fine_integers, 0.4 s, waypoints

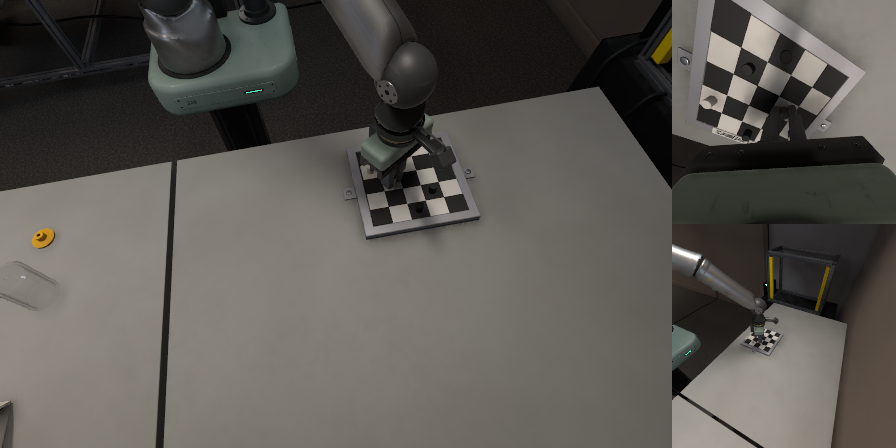R 463 346 878, -4 -2 -100, 54 -84 0, 12. Camera 857 225 1447, -49 2 -87, 17 98 -8
46261,34649,87827,30052,8843,-660,1154

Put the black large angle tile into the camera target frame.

46266,34647,87728,30057,8837,-655,2552
